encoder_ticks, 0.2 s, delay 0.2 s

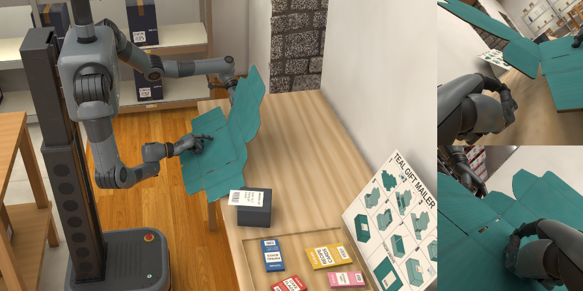R joints 2 19 -69 79 -91 -57 116, 420 55 776, 72 10 -68, 67 15 73, 0, tips 35 77 94, 30 110 121, 6 40 65, -13 38 59. L joints 29 26 4 54 90 -82 -89, 608 243 816, 14 -47 -87, -26 83 -50, 0, tips 35 -77 94, 30 -111 121, 6 -40 65, -13 -37 59. Torso joints 700. Base. Camera 320 -1680 2021, 8 81 -57, 99 -12 -3
2072,2263,1262,2952,1010,1396,3370,0,35,77,94,30,110,121,6,40,65,-13,38,59,2379,2343,2091,2668,3068,1117,1031,0,35,-77,94,30,-111,121,6,-40,65,-13,-37,59,700,0,0,2048

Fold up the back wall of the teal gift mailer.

2072,2262,1265,2950,1017,1402,3366,0,35,76,96,30,107,122,6,40,65,-13,37,60,2381,2332,2086,2669,3070,1111,1027,0,35,-78,94,29,-110,121,6,-40,65,-13,-37,60,700,0,0,2048
